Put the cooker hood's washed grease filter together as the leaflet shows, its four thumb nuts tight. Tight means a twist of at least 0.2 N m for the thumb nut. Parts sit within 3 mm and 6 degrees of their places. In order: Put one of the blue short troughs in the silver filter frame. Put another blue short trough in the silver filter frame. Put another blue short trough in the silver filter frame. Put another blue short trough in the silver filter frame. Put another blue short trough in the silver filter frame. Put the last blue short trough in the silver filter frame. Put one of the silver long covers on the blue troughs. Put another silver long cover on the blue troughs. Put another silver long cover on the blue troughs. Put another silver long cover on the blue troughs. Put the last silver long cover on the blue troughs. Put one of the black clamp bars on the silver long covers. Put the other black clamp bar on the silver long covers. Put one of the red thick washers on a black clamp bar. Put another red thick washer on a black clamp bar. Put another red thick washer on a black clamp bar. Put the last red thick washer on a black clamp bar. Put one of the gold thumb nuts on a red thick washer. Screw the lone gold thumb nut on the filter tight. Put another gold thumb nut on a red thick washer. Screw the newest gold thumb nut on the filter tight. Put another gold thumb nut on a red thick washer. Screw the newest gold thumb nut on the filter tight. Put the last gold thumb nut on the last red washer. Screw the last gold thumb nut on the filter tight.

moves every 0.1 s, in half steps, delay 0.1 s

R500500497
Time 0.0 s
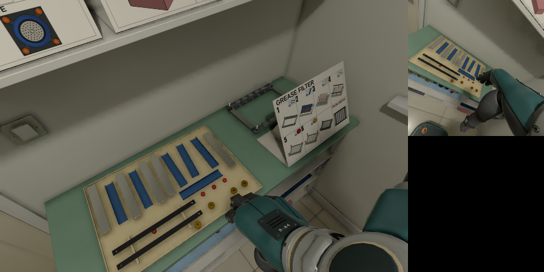C549 R514592274500600500452500588096t515488623i521606624m504606625r487607622l472604602e585536310

E491496
E471486
E451476
E445473
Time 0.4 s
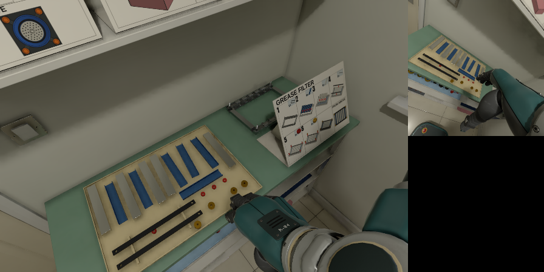C549 R514592274500600500452500588096t515488623i521606624m504606625r487607622l472604602e585536310

E459480
hold
hold
hold
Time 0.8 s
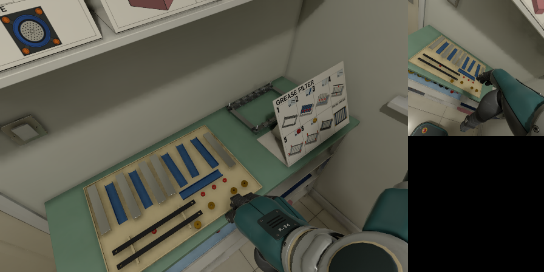C549 R514592274500600500452500588096t515488623i521606624m504606625r487607622l472604602e585536310

hold
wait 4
Re499494502
hold
Re494486503
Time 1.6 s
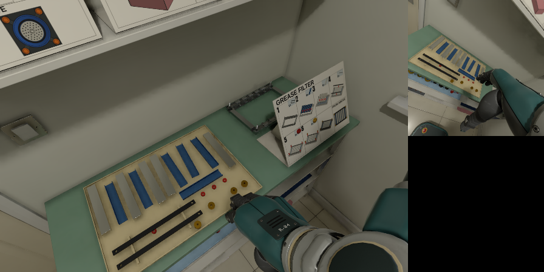C549 R514592274500600500452500588096t515488623i521606624m504606625r487607622l472604602e585535310

R501502498e494482503
Re492476502
Re489476503
R500502496e489474503
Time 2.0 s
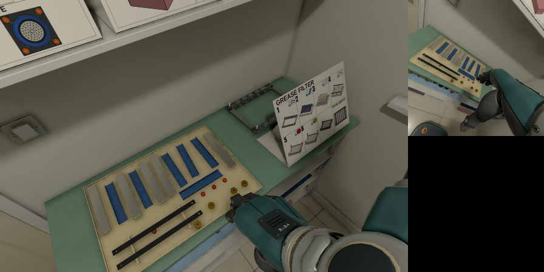C549 R514592274500600500452500588096t515488623i521606624m504606625r487607622l472604602e584532310

Re487472502
Re486468504
Re485466503
Re485466503
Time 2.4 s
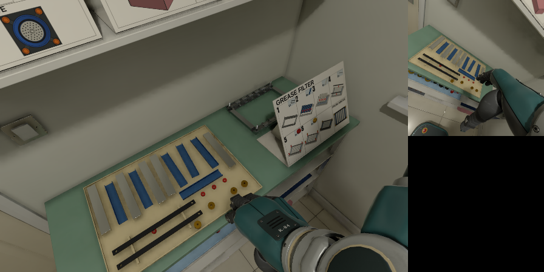C549 R514593274500600500452500588096t515488623i521606624m504606625r487607622l472604602e582525311

Re483466502
Re483466502
Re482466499
Re482468499
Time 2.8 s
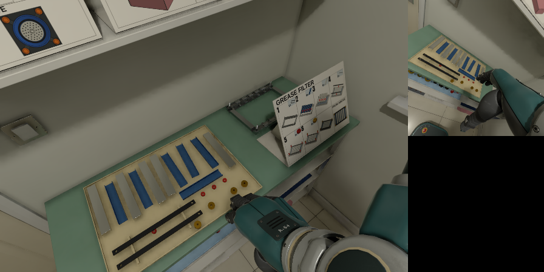C549 R514593274500600500452500588096t515488623i521606624m504606625r487607622l472604602e578518311

Re482468499
Re480470498
Re480470498
Re480470498
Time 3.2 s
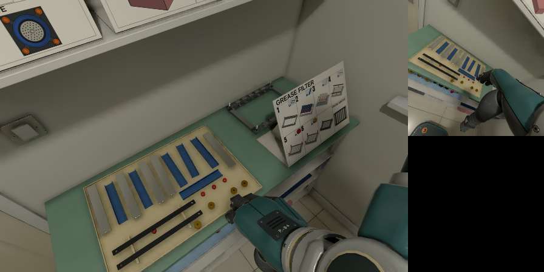C549 R514593274500600500452500588096t515488623i521606624m504606625r487607622l472604602e574511311

R501498498e479470497
Re480472498
Re483478497
Re486482497
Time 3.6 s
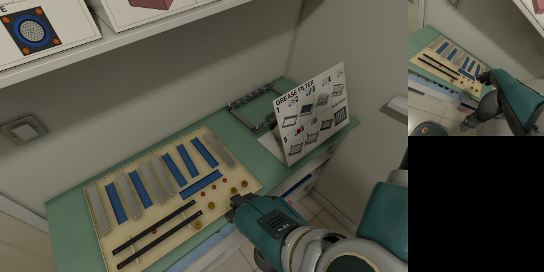C549 R514593274500600500452500588096t515488623i521606624m504606625r487607622l472604602e570505310

Re489486499
hold
Re494492499
hold
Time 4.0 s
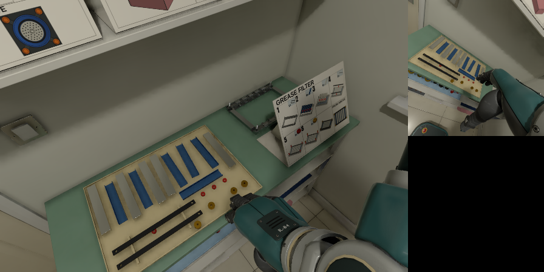C549 R514593274500600500452500588096t515488623i521606624m504606625r487607622l472604602e567502310

hold
hold
hold
hold
B500498504
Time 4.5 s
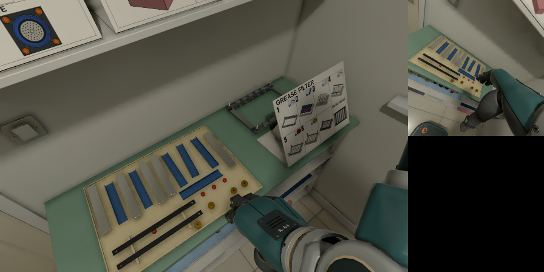C549 R514593274500600500452500588096t515488623i521606624m504606625r487607622l472604602e567501310

B501495511
B503490521
R503498499 B505486531
B506482540
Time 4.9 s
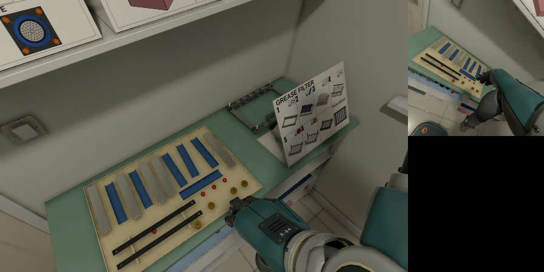C549 R514593273500600500448500586096t515488623i521606624m504606625r487607622l472604602e566501310

B507478549
B508474556
B509471563
B510469569
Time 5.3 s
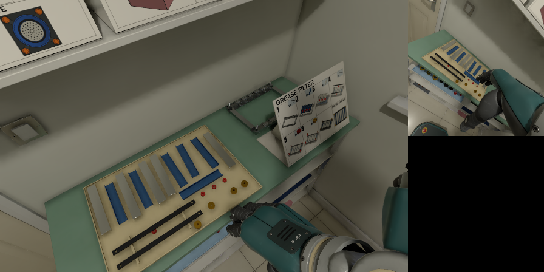C549 R517592270500600500436500577096t515488623i521606624m504606625r487607622l472604602e563501314

B511467574
B512465578
B512464581
B513463583
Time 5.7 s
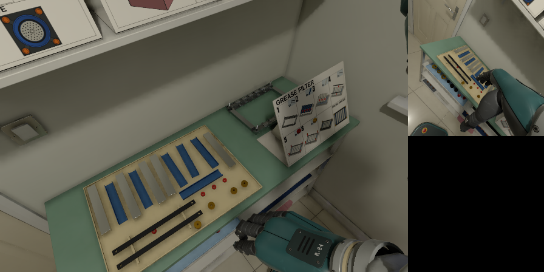C549 R522592266500600500421500561096t515488623i521606624m504606625r487607622l472604602e556501319

B513463583
B513463582
B512464580
B512465578
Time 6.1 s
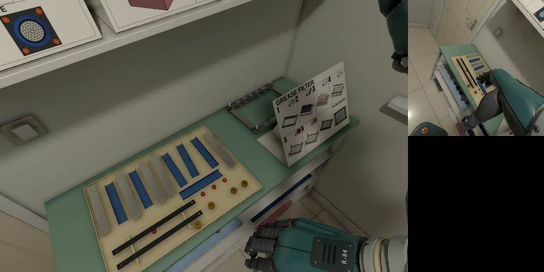C549 R527592263500600500408500540096t515488623i521606624m504606625r487607622l472604602e548501323

B511467574
B510470569
B509472562
B508475555
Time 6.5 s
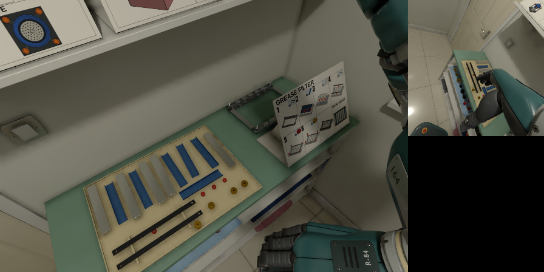C549 R533592261500600500402500519096t515488623i521606624m504606625r487607622l472604602e540501324

B507478547
B506483539
B504487530
B502491521
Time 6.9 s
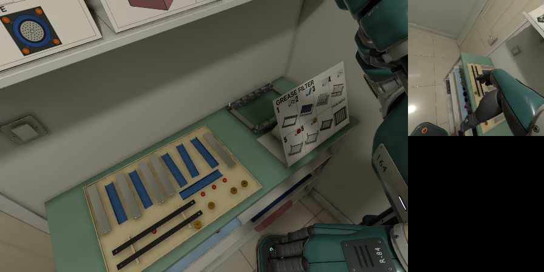C549 R536592261500600500400500506096t515488623i521606624m504606625r487607622l472604602e535501324

B501495511
hold
hold
hold
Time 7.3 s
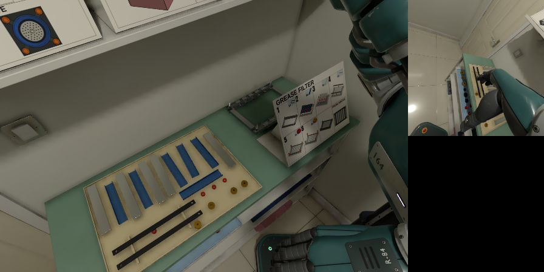C549 R537592261500600500400500503096t515488623i521606624m504606625r487607622l472604602e533501324

hold
hold
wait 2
Ri501500500r500492501l500499501
Ri502500500m501500500r500462496l502480507
